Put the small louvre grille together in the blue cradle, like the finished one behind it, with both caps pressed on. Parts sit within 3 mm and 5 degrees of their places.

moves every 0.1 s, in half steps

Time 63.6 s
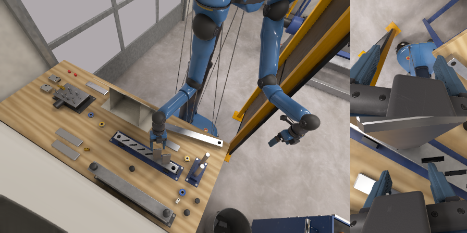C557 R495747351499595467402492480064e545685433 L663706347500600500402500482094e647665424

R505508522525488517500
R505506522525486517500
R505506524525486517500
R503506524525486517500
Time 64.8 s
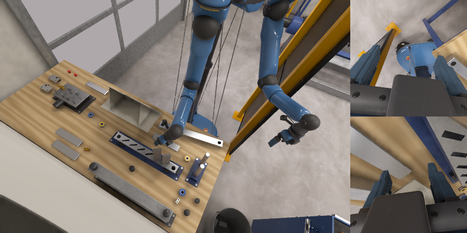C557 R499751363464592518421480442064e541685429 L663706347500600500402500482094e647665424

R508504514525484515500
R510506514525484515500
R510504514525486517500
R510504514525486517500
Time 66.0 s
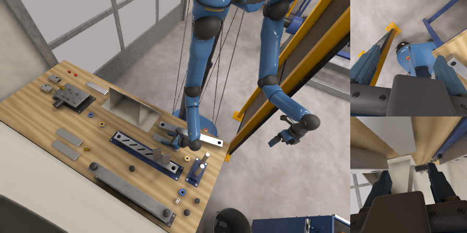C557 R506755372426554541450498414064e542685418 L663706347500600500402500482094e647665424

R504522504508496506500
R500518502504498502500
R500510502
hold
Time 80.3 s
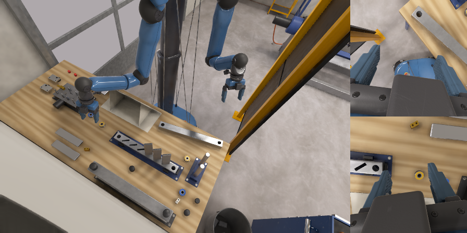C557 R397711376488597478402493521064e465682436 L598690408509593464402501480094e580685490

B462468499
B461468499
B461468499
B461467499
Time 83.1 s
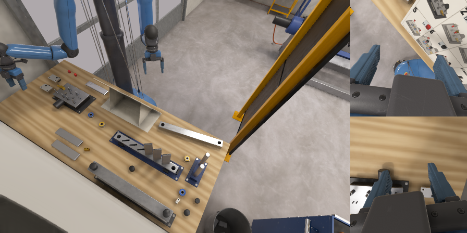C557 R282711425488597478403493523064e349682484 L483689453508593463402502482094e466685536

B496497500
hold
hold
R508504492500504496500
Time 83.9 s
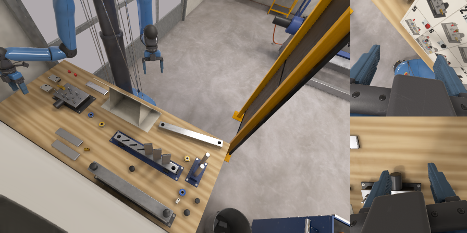C557 R286716419497597476406506533064e347682483 L483690453508593463402501482094e465685536

R535528455493522474500
R537528455493522474500
R537526457495522474500
R535524459497524474500
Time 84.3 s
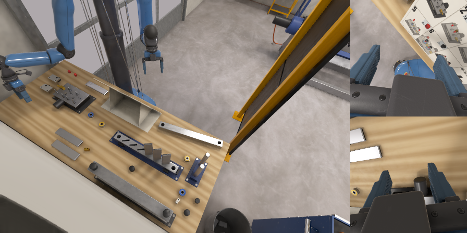C557 R294722409512595471416525549064e345681480 L483690453508593464402501482094e465685536

R537522463499524472500
R537518467501522472500
R537516469501522474500
R539516469503522474500
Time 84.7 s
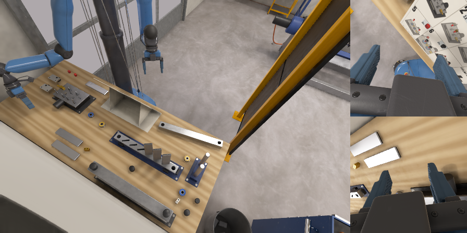C557 R302726401526591469433540563064e344680477 L483690453508593463402501482094e465685536

R541516469503522474500
R539516469503524474500
R537516471505524474500
R537514473507522474500
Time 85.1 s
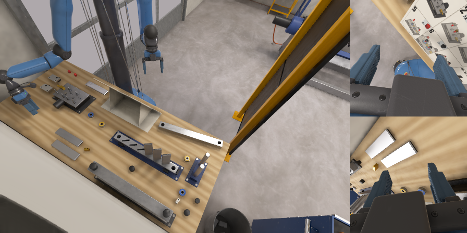C557 R311730394538586466455549574064e343679474 L483690453508593464402501482094e465685536

R537512475507522474500
R537510477509522474500
R537508479511520474500
R537506479511520476500
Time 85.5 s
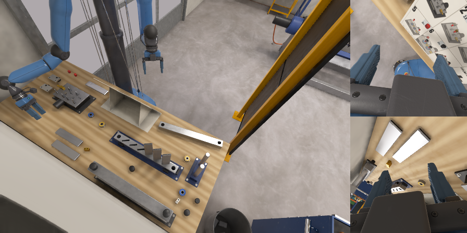C557 R319733389550580465478550584064e342677471 L483690453508593464402501482094e465685536

R537506479511520476500
R537508479511520474500
R535508479513522474500
R533506481513522476500
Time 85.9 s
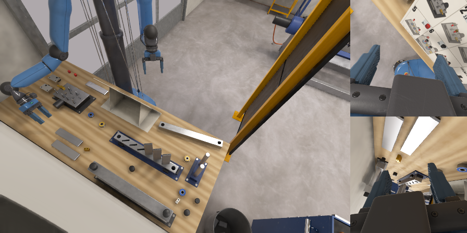C557 R327734384559572463502544590064e341676468 L483690453508593464402501482094e465685536

R533502483513520476500
R534502485515518475500
R532502487517518475500
R532502487519518475500
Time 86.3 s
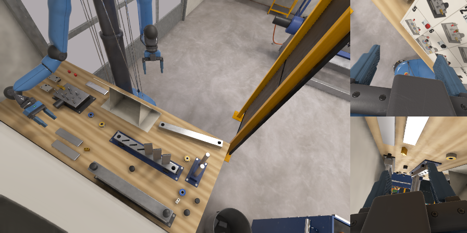C557 R334735380567565463523530593064e341675465 L483690453508593464402501482094e465685536

R532502487519518475500
R532500487517518477500
R532500487517518477500
R530500487517516477500
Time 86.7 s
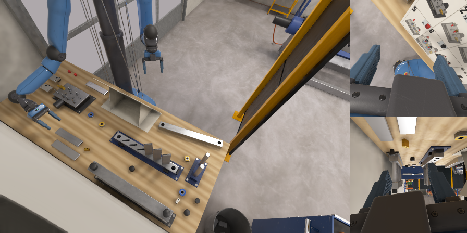C557 R342736377573557462539511591064e341674462 L483690453508593464402501482094e465685536

R526500489515514479500
R518500491510512486500
R512500496506508492500
R506500500504504496500
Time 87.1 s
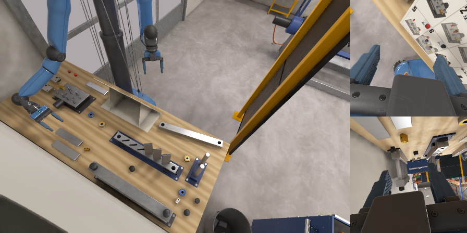C557 R345736375575553460547500588064e341673461 L483690453508593464402501482094e465685536

hold
hold
R500502500 L500504500
R500514500e498514498 L500514500e500516500
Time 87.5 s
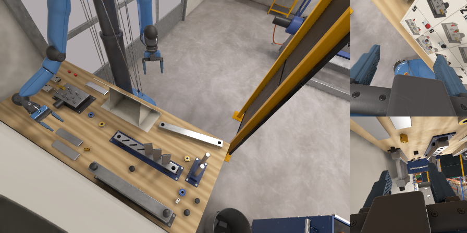C557 R345736375575552460547500588064e341673461 L483690453508593463402501482094e465685536

R500530500e498532498 L500530500e500532500
R500544500e498538496 L500544500e500542502
R500550500e496536494 L500550500e498542506
R500546500e496536494 L500546500e498540504
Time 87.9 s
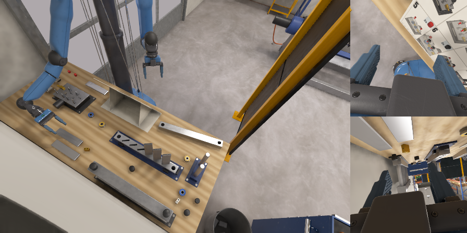C557 R345747375575552460547500588064e341680460 L483701453508593464402501482094e465693537

R500538500e498538498 L500538500e500538500
R500536500e500538500 L500534500e500538498
R500536502e500540500 L500534502e500538498
R500536502e500540500 L500536500e500540500
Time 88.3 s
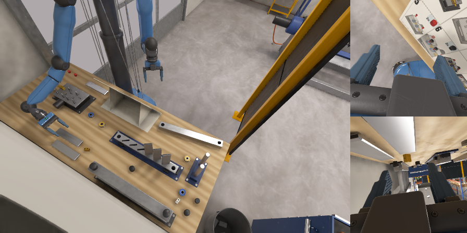C557 R345755375575552460547500588064e341689460 L483709453508593464402501482094e465701537

R500532500e502540502 L500532500e502538496
R500520500e504538506 L500518500e502532490
hold
hold
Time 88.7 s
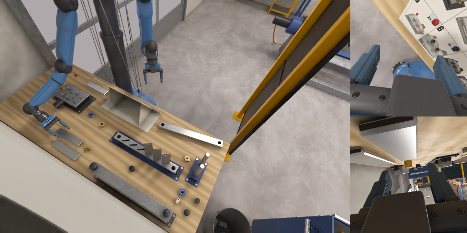C557 R345759375575553460547500588064e341696461 L483712453508593463402501482094e465707536

hold
hold
hold
R498514498500500500495
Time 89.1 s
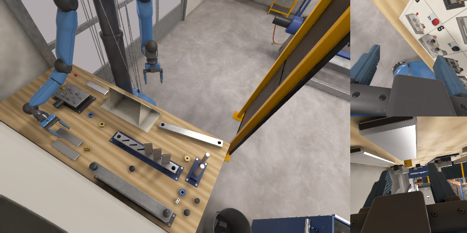C557 R345759375575552460547500588064e341696461 L483712453508593463402501482094e465707536

R496530496
R496532498
R498528500500500500505
R498522500
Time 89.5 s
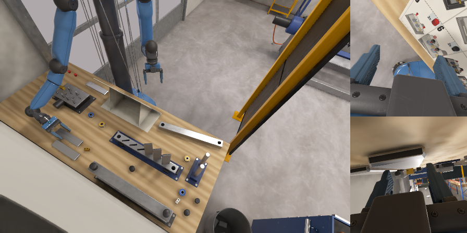C557 R345766375575552460547500588059e338692455 L483712453508593464402501482094e465707536

R500514500
R500508500
R500506500
hold
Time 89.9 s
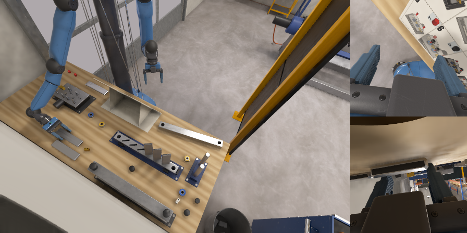C557 R345767375575552460547500588059e336689453 L483712453508593464402501482094e465707536

hold
R500500502
hold
R500500500500500500475
hold
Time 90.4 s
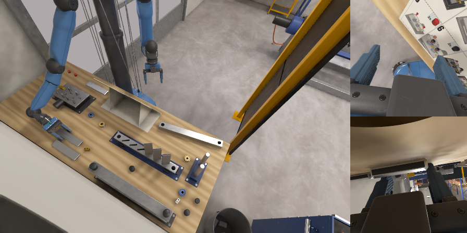C557 R345767375575552460547500588059e336689452 L483712453508593464402501482094e465707536

hold
hold
hold
hold
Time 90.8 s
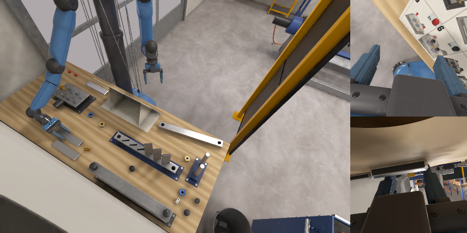C557 R344767375575552460547500588047e336689452 L483712453508593464402501482094e465707536

hold
hold
R500486502
R502472502500498502500
R508458498498496502500
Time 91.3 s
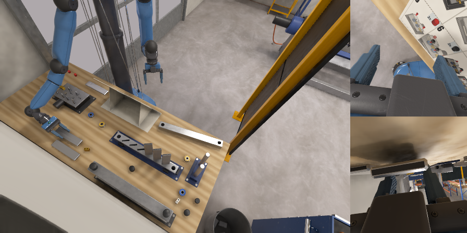C557 R345764375575553461546501589047e338692456 L483712453508593464402501482094e465707536

R516446495496494504500
R532446489494488508500
R550454484490480512500
R557458482488476514500
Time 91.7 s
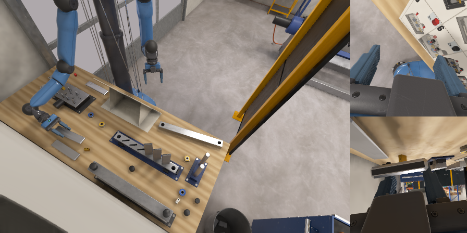C557 R353753372575557466535509593047e345696460 L483712453508593464402501482094e465707536

R561462482489474516500
R563462482489474516500
R563462480487474516500
R561462480487474518500
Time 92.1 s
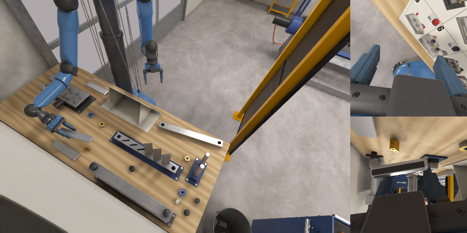C557 R367744367572565476514521597047e351696457 L483712453508593464402501482094e465707536

R561464480489474518500
R561464480489474516500
R561466480487472516500
R557470482487474518500
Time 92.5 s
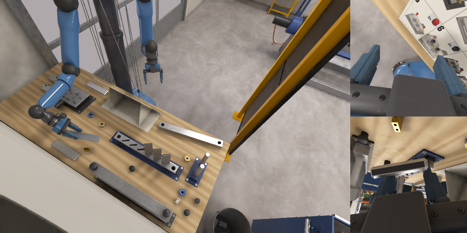C557 R380737363566573484490530595047e356694452 L483712453508593464402501482094e465707536

R554474484487476518500
R550478488487476518500
R548482490487476520500
R546484490485476521500
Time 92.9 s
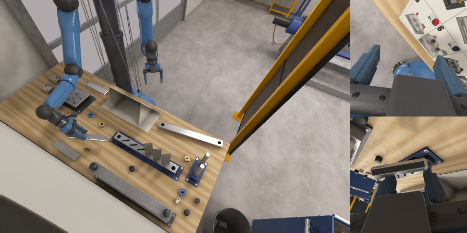C557 R392733360557581487468536587047e362692447 L483712453508593464402501482094e465707536

R546484490485476519500
R546484488487478518500
R546484488487478520500
R544484491485476521500
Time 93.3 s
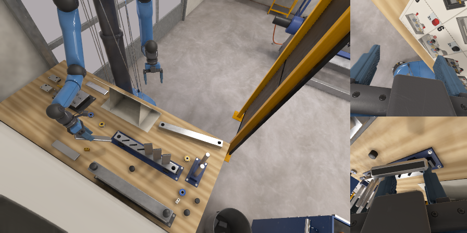C557 R402729357545588487447538576047e369689444 L483712453508593464402501482094e465707536

R544482491485476521500
R544482491487476520500
R546484488487476518500
R546484488485478519500
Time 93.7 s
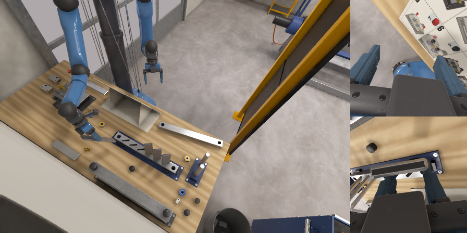C557 R412726354534593485428536560047e376686441 L483712453508593464402501482094e465707536

R544482489485478521500
R544480489485476521500
R546482488485476521500
R548486490485476519500
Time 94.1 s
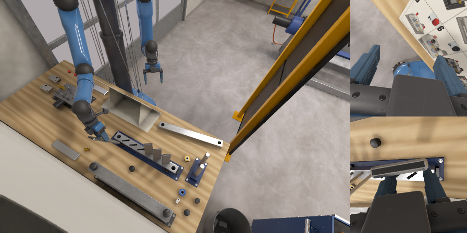C557 R422722351522595479414529542047e384683439 L483712453508593464402501482094e465707536

R554488494485476519500
R562492500483478519500
R570496504481478517500
R576500507481476517500
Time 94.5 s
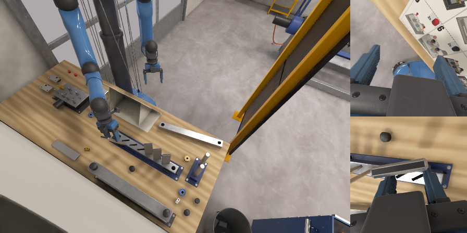C557 R436721351513594470405520522047e393681440 L483712453508593464402501482094e465707536

R578500509480476515500
R580500509480478515500
R580502509480478515500
R580502509478478515500
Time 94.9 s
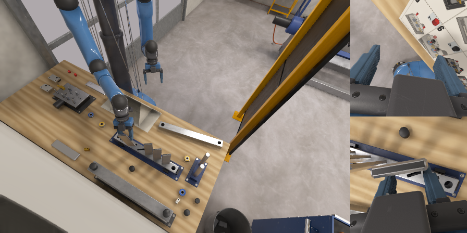C557 R454722353508590458401510502047e404678443 L483712453508593464402501482094e465707536

R576504511480478515500
R564512510484482513500
R546520506488486508500
R528520503492492504500
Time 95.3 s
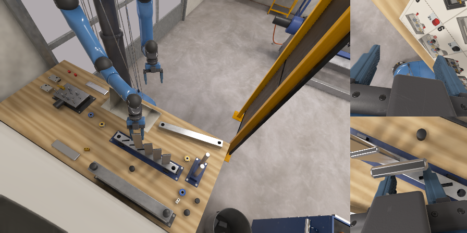C557 R467725354506586449401500489047e411675445 L483712453508593464402501482094e465707536

R514516502496496502500
R504510500
hold
hold
hold
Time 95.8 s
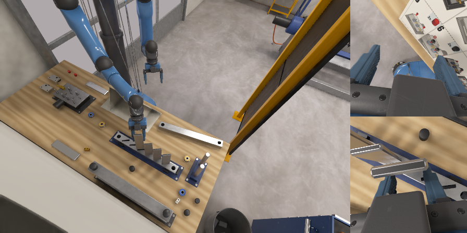C557 R468727354506585448401500488047e413674445 L483712453508593464402501482094e465707536

R502502500
R504506496
R504510496
R502514500
